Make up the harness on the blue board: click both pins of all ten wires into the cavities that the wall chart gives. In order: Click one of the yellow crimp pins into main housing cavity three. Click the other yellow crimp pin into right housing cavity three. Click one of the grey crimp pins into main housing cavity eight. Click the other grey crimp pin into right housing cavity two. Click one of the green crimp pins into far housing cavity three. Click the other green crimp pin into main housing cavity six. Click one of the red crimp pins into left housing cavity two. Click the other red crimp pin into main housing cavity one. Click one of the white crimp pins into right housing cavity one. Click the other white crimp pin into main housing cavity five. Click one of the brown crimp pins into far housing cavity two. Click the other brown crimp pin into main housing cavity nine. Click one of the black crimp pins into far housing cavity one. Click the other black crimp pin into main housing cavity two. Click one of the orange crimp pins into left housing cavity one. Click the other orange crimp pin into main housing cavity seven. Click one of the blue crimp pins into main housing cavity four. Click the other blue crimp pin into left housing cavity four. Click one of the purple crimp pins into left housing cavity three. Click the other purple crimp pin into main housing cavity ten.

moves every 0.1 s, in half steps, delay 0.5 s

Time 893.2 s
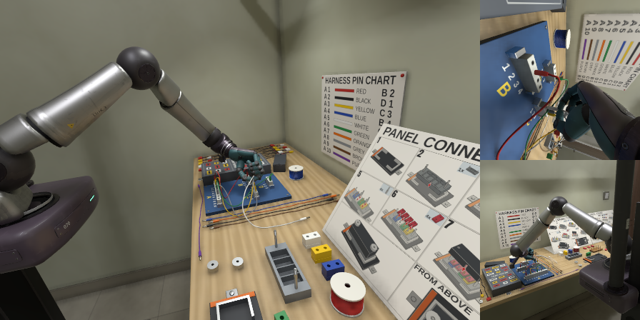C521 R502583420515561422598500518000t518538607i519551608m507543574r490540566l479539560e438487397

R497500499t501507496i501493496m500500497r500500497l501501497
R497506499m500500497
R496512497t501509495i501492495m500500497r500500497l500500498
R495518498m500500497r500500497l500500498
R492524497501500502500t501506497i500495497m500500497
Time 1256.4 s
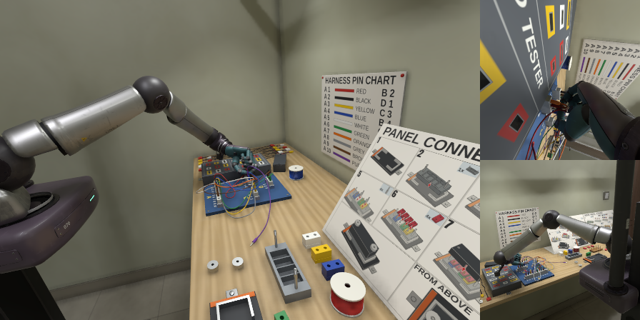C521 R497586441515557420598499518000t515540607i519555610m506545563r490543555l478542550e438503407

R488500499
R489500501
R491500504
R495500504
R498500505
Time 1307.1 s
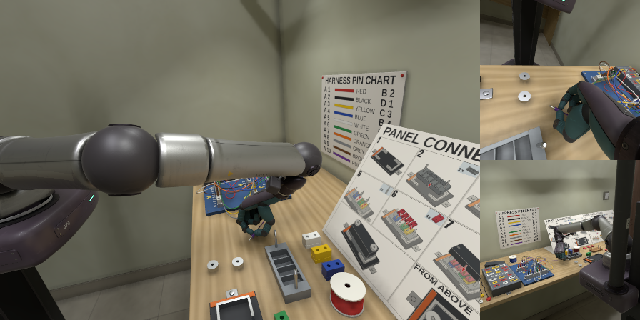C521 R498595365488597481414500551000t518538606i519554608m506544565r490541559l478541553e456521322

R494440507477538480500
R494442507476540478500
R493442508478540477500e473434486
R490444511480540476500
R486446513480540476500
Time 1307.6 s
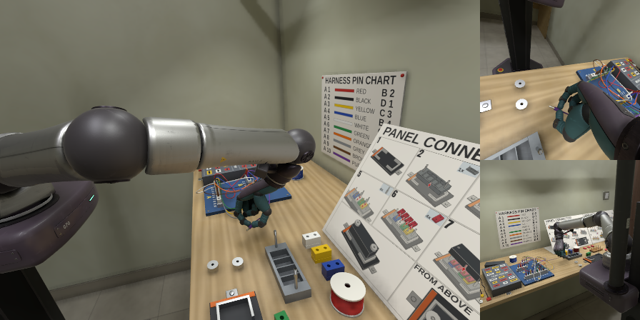C521 R497588366492596475421510561000t518538606i521554608m506545563r490543556l478542551e454513319

R483452519480540476500
R479458526480540476500
R475468532482540475500
R471476536484538475500
R468484540483538473500
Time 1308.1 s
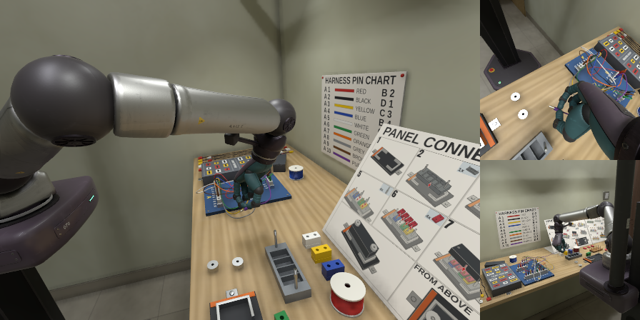C521 R496576367498592460445532577000t518538606i521554608m506545563r490543556l478542551e449499315

R466488540484538472500e475442532
R466492540484538472500
R467494538486540471500
R468496540486538471500
R468494540487538468500
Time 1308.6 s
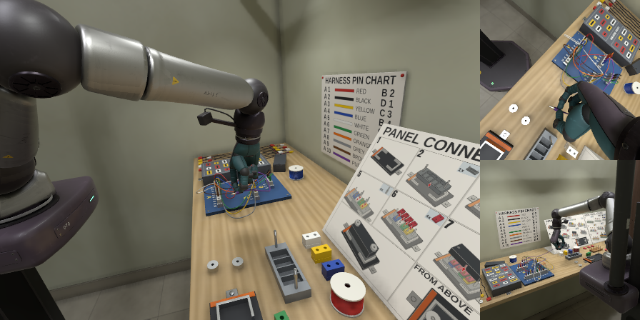C521 R493568372500586449472549583000t518538606i521554608m506545563r490543556l478542551e443484318

R468494540487536468500
R467494538488536466500
R467494538490536465500e475456569
R469494537490536465500e477462568
R469494537492536464500e481470571
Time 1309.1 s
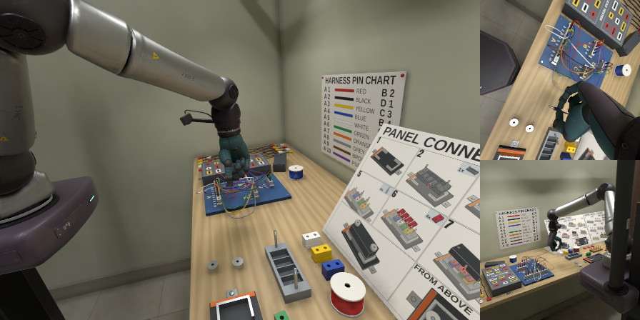C521 R486566380501579438509561578000t518538606i521554608m506545563r490543556l478542551e438471326

R471494536491534462500e480474574
R469494537491532462500e482480575
R468494535492532460500t502508495i500491494e485488576
R470498534492530460500
R470502534494530459500
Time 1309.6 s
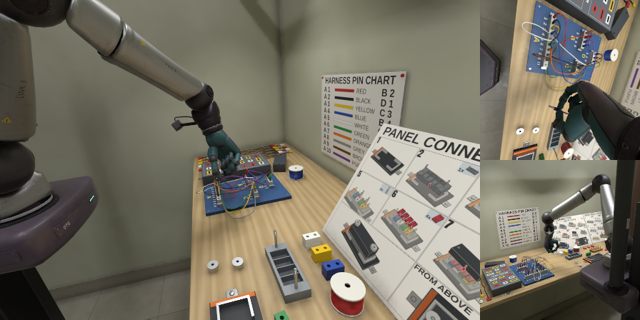C521 R480564388501573431543562566000t518538606i521554608m506545563r490543556l478542551e432461340

R472508533494528459500i502492495
R473514531493528457500
R475522527493526457500
R479528521494524454500
R484534514494522454500t501509495i500491494
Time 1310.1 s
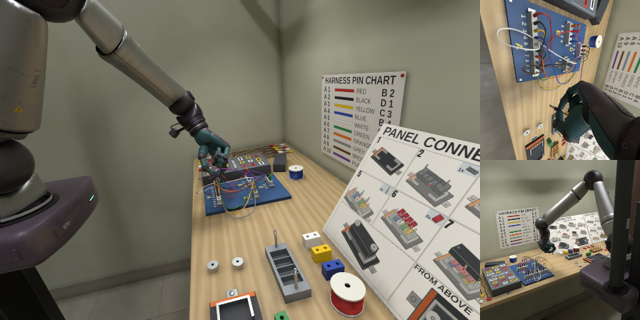C521 R474563396504568426572549549000t518538606i519554608m506545563r490543556l478542551e429457355

R489538510496520453500
R490546507496518458500i501492495e524562579
R492558506496512469500
R493562503498508481500
R495554503
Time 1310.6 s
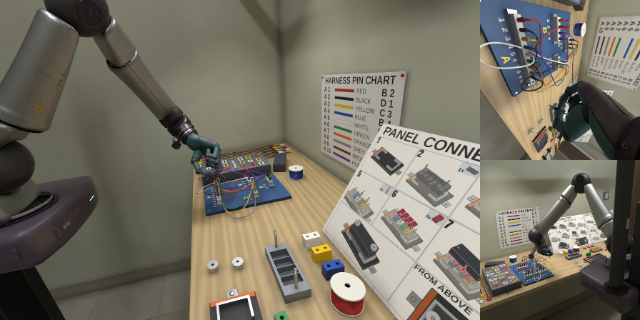C521 R469567402508562422592526531000t519538606i520554608m506545563r490543556l478542551e430461372

R496538500
R497520499499500498500
Rt500508495
R499500498
hold
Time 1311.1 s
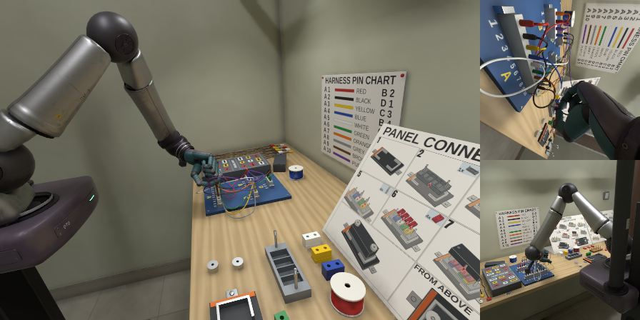C521 R467577404515557419598502519000t519538606i519554608m506545563r490543556l478542551e434472387

hold
R505506506
R511512515
R521512517
R527508511
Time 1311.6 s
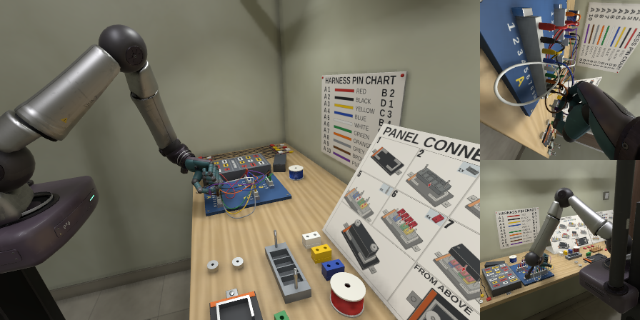C521 R467582404515556419598500518000t519538606i519554608m506545563r490543556l478542551e435477391

R529502506
R528500502
R516500492
R506502484
R499506483e507504492
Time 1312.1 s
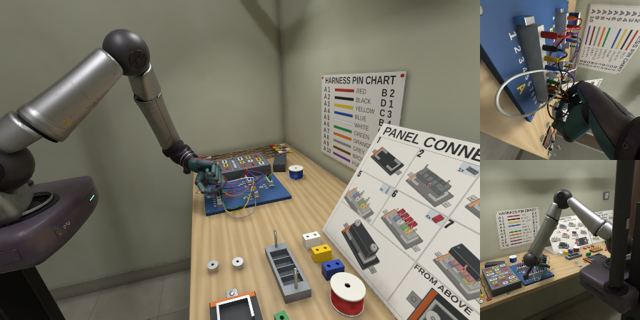C521 R469584406515556418598500518000t519538606i519554608m506545563r490543556l478542551e436478392

R496510491
R495510498
R493508503
R492506506t501509495i502491495
R491506509t501511494i502489493
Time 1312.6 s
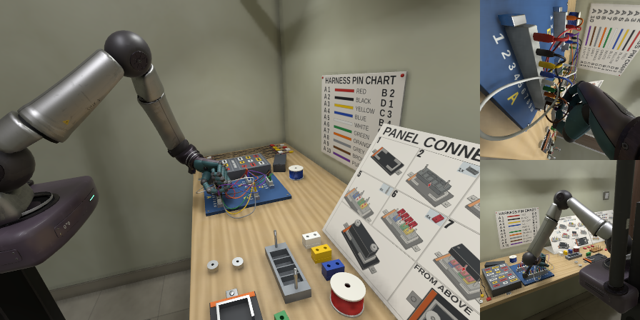C521 R473584406515556418598500518000t519538606i519554608m506545563r490543556l478542551e437479391

R492504506t502513493i502487492
Rt502511494i499489493r500501499
Rt503513493i502487492
Rt503515491i503485490
Rt503517490i503483489
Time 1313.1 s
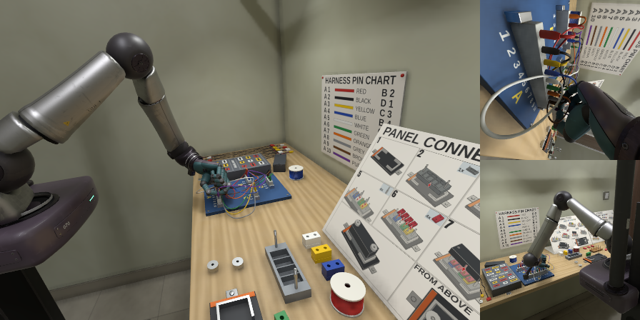C521 R473586406515556419598500518000t517538606i521554608m506545563r490543556l478542551e438481391

Rt504518488i504482487
hold
Rt504518488
Ri504481487
R498500501
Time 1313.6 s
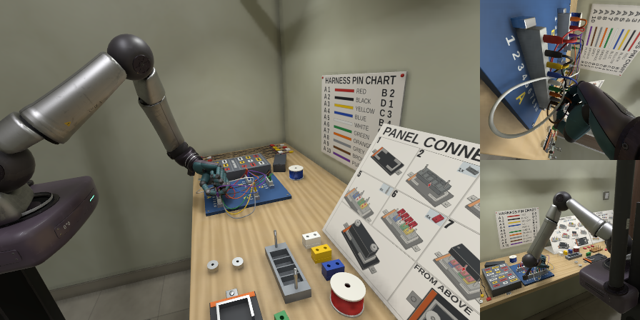C521 R472586407515556419598500518000t516538606i519554608m506545563r490543556l478542551e438481392

R495500504
R494500507
R495500509
R494502510
R494502510
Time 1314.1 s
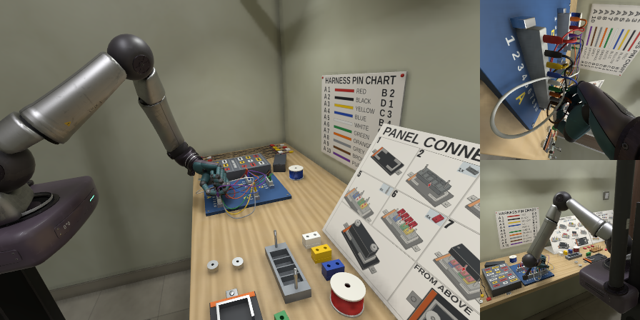C521 R472586407515556419598500518000t516538606i519554609m506545563r490543556l478542551e438481392

R494504510
R493504508
R492504506
R490504502
R492506502
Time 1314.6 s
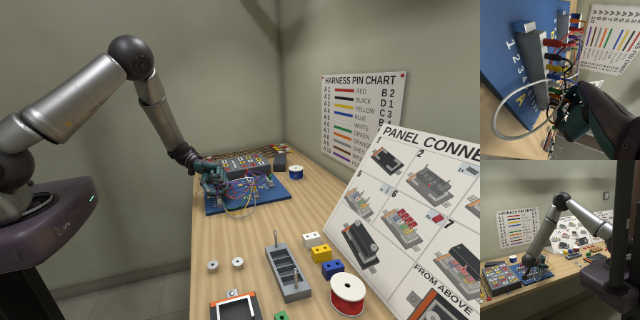C521 R472586407515556418598500518000t516539607i519554609m506545563r490543556l478542551e438481393

R496506500t505518488i505480485
hold
R496508502
hold
R493506503
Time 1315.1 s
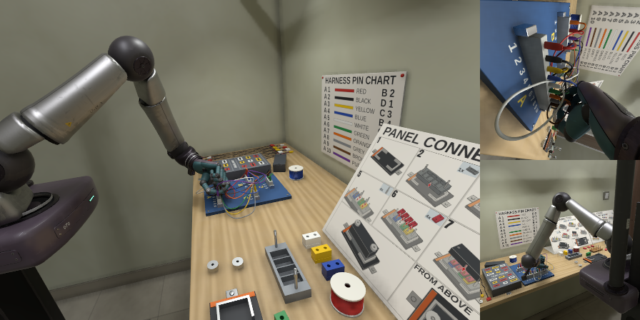C521 R472586408515556418598499518000t516539606i518555610m506545563r490543556l478542551e437482393

hold
hold
R492504506
R491504509
R489504510
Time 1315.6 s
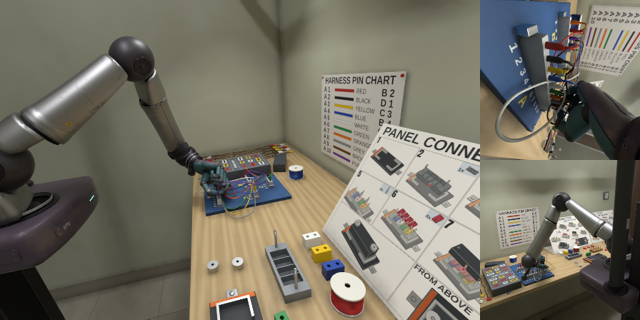C521 R472586408515556418598499518000t515539606i518554610m506545563r490543556l478542551e437482394

R489504510
R489504505
R490506502
R492506502
R495506503
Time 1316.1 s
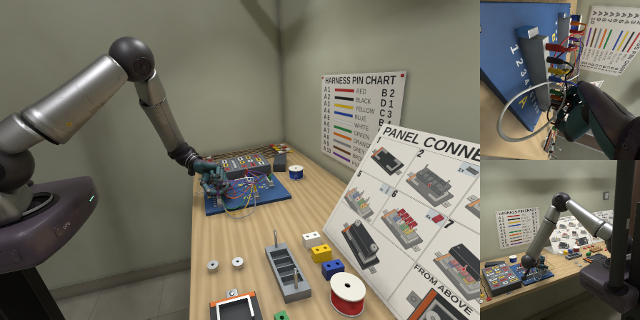C521 R472586409515556418598499518000t515539606i518555610m506545563r490543556l478542551e437482394

R496508500
hold
hold
R491508500
hold
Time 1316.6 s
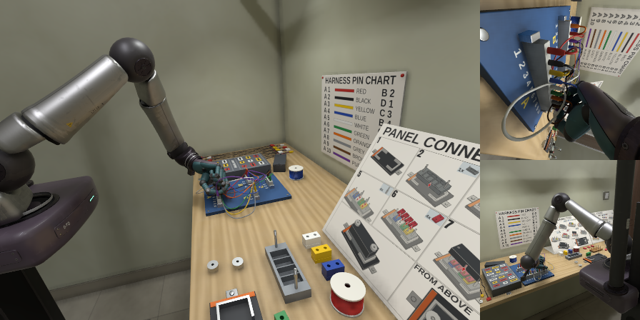C521 R471587409516556418598499518000t516539606i518555611m506545563r490543556l478542551e437482395

hold
hold
R493508499
hold
hold
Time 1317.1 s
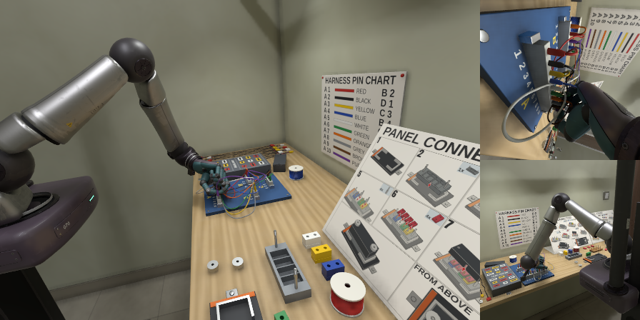C521 R471587410516556418598499518000t516539606i518555611m506545563r490543556l478542551e437483395

R494508496
hold
R495508494
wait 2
R493508494
R490508494
hold
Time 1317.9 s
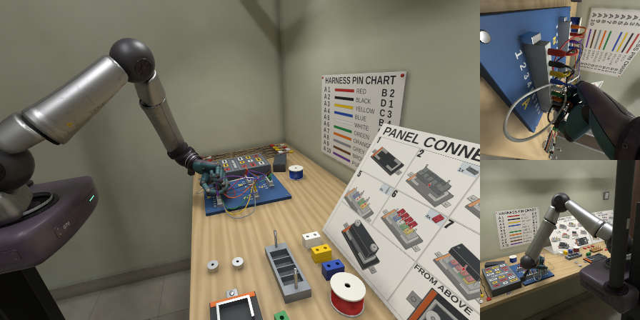C521 R471587410516556419598499518000t516539606i518555611m506545563r490543556l478542551e437483395

R491510495
R495508498
hold
hold
hold
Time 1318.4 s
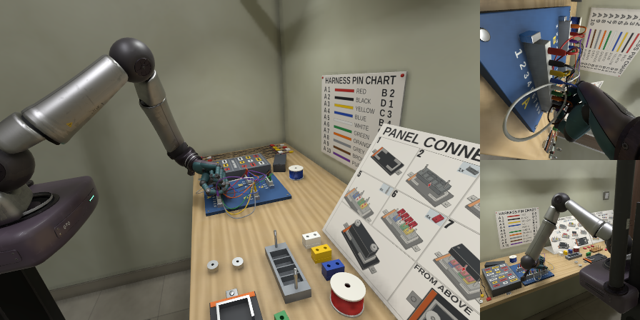C521 R471587409516556419598499518000t516539606i518555611m506545563r490543556l478542551e437483395

R496502497t504516489i505481485m500500501r500500501l500500501
R498496496t503508494i503490491m500501503r500498504l501498502
R500490496504500503500t502498499i500501496m500497507r500498507l501498505
R501482493508500503500t501494501i498505498m500497509r500498508l501498507e504482476
R503478492510500502500t500492501i494506498m500499508l500499506
R506476488512500501500t500494501m500501505r500499503
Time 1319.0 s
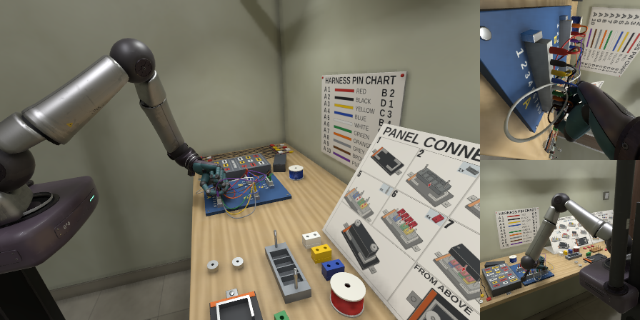C521 R471587409516556419598499518000t516539606i518555611m506545563r490543556l478542551e437483395

R506484490t500498500i499502500m500501502r500500502l500500502
Ri500499500r500500501
Ri500499500r500500501
Rt500505500i501495500
hold
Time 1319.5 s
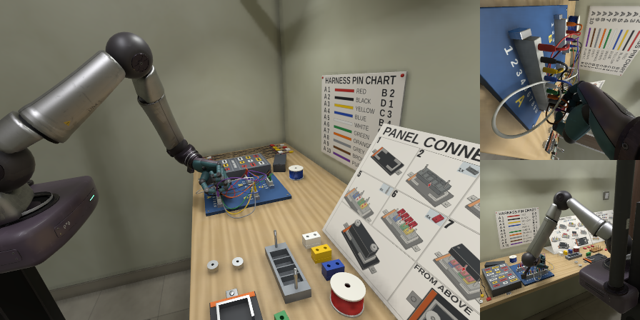C521 R472585408515559421598500518003t517534606i518561608m506543573r490541564l479539558e437480392

Rt500504500i500495500
Ri500495500
Ri500495500
Rt500501500i501495500
Rt500502500i501495499
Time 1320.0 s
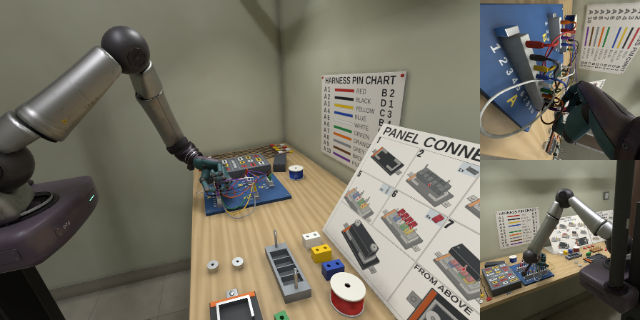C521 R473584408515561422598500518001t517535606i518559608m506543574r490540566l478539560e437478389

Rt500504500i501495499
Ri501495498
Rt500505499i500499499
Rt500504497i500496497
Rt501505497i501495496m500500498r500500498l501500498
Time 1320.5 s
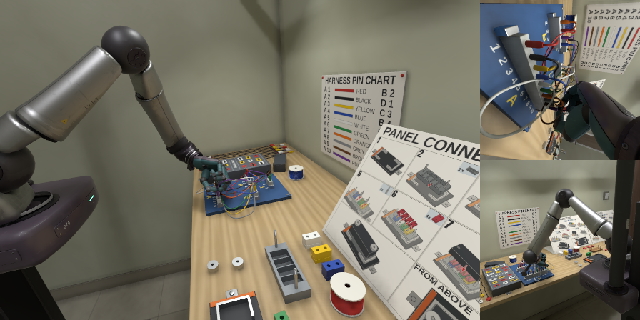C521 R473584408515561422598500518000t517537607i519553608m506543574r490540566l478539560e437478389

Rm500500497r500500497
R499500498m500500497l501500497
R497502499t500504498m500500497r500500497
R497508499i500494497m500500497l500501498
R496514497t500505497r500501498
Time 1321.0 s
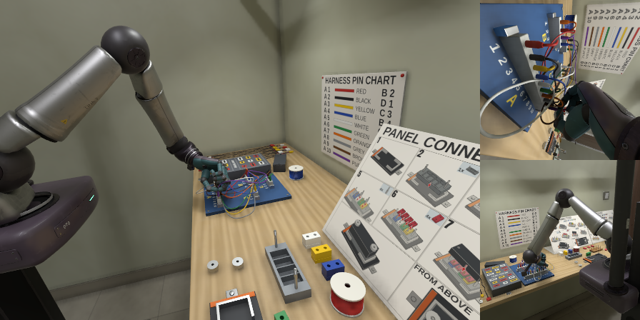C521 R473584408515561422598500518000t517539607i519552608m506543574r490540566l478539560e437478389

R494520496t501506497i501493496m500500498r500501498l500501499
R494524496501500502500t501504498i501494497
R491526495
R491526495t502506498m500500501
R491522495t504506498i502492496
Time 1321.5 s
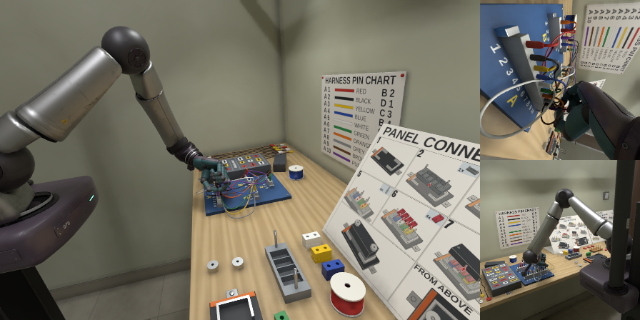C521 R473584408515561422598499518000t517540606i519551608m506543569r490540562l479539556e437478389

R491514495t504507498
R492514497t504507498i501490495
R492514502
Rt504508498i497488492m500500499
R496510500
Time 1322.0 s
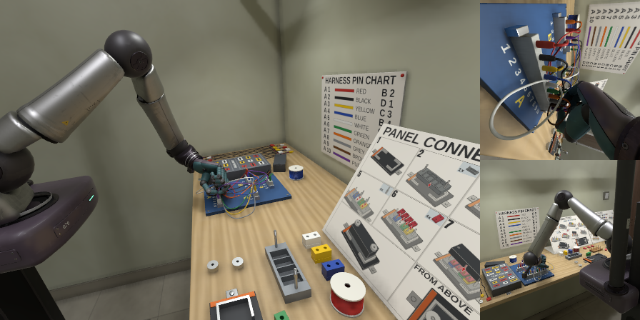C521 R472587408515562423598499518000t514539605i519552608m506543568r490541560l479540555e438480390

R497510499t506509497i500487491l500500499
R499510498
Rt507510496i502486490m500501499r500501499
hold
hold
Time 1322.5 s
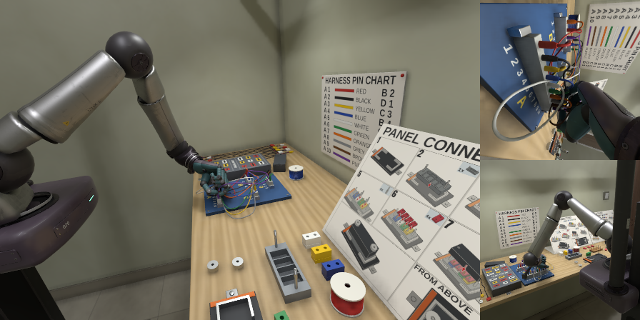C521 R472587408515562423598499518000t512541604i521554610m506544568r490541560l479540555e438480391

R496500497t507511495i503485490m500500499r499500499l500501499
R496494497
R496492497t507507498i502491493m500499501r500499501l500500501
Rt505498501i500501497m500499505r500499504l501499504
Rt504492503i499509499m500500505l500499503
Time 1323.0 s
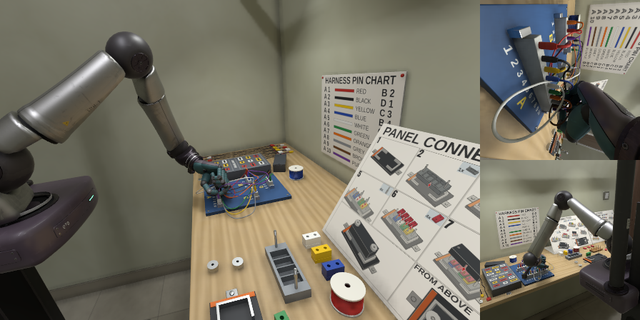C521 R472587408515562423598499518000t512541604i519553609m506544567r490542560l479540554e438480391

Rt504491503i499510500m500501504r500500504l500500503
Rt503492502i499509501m500500502r500500502l500500502
Rt501497500i500503500m500500502r500500502
Rr500500502
R499498498i500499500m500500502l501499501
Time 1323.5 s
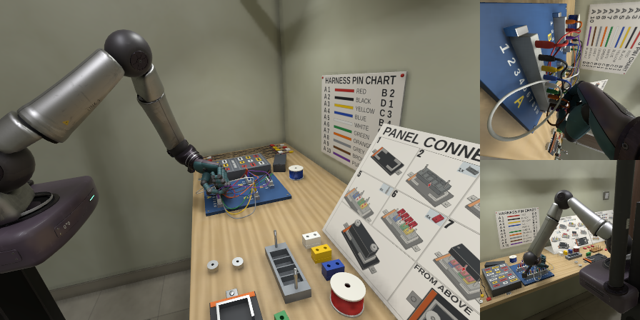C521 R472586408514562423598500518000t515540604i519553607m507543569r490541562l479540556e438479390

R498492501r500499501
R498486505
R496474511
R495460518
R494436525e481470489
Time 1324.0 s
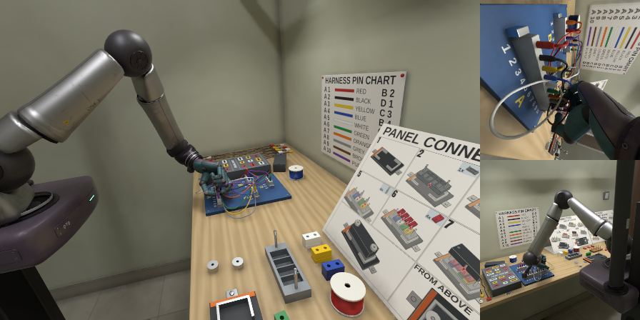C521 R472586408514562423598500518006t518532606i518562607m507544573r490541565l478540559e438479390

R493418528503500501500t499494500i499506500e476456478
R496408520516498501500t498484502i498518501e471438454
R500410509530498503500t496480510i497521510e466424428
R510416498540498505500t496483511
R518420491545500507500t498490508i499508507
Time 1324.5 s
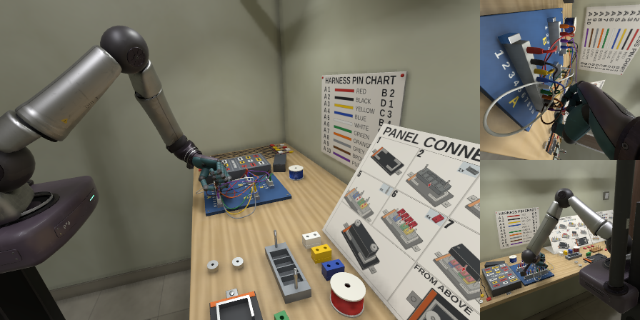C521 R472582410514562423598500518006t518532606i518562608m507544574r490540566l479539559e436477390

R528424489546500509500t498495503i500503502
R536428487549500510500t499498501i500502501
R544432486549500510500t501499501
R549438486546502509500t502500500
R536456487532500507500
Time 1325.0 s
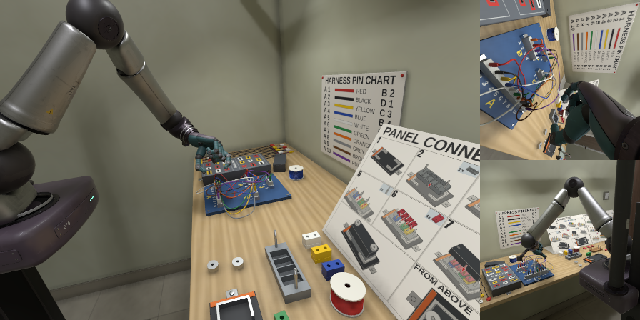C521 R472565414514574434598499519038t514511616i515584617m507544574r490540566l479539559e430464379

R519476493
R505492497507500501500
hold
hold
R498498496
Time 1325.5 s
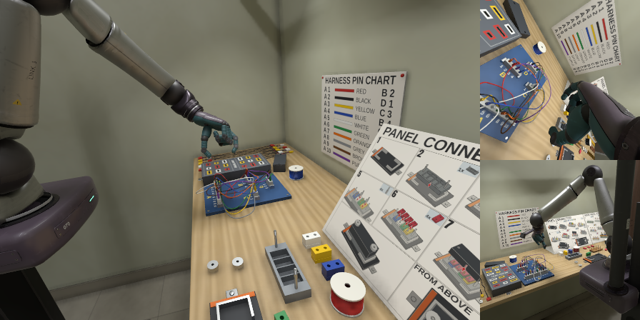C521 R480552413507592462598500519042t515508618i515586619m507544574r490540566l479539559e421452360

hold
hold
R497500495
hold
hold
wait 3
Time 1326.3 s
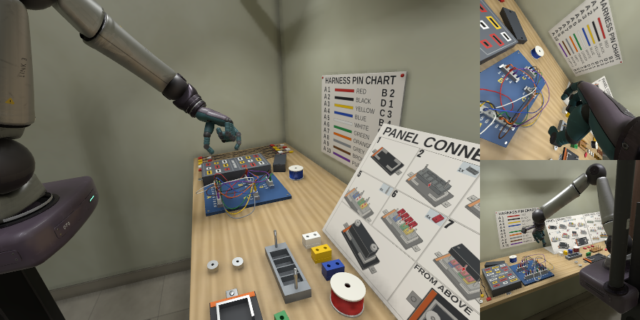C521 R482550412506594467598500518042t515508618i515586619m507544574r490540566l479539559e419450356

hold
hold
hold
hold
hold
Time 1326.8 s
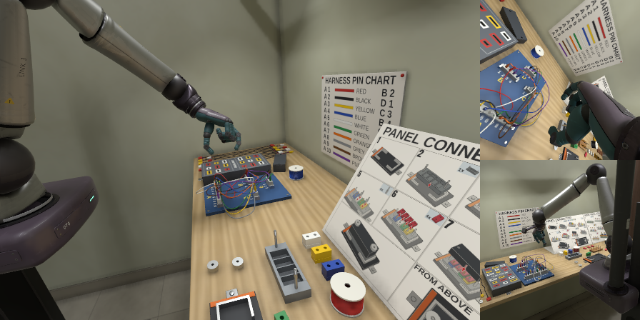C521 R482550412506594467598500518042t515508618i515586619m507544574r490540566l479539559e419450356

hold
hold
hold
hold
hold
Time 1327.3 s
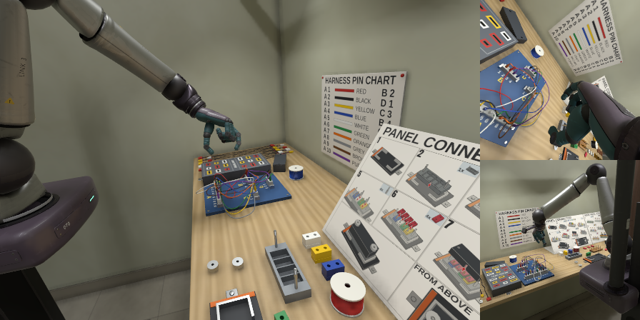C521 R482550412506594467598500518042t515508618i515586619m507544574r490540566l479539559e419450356

done
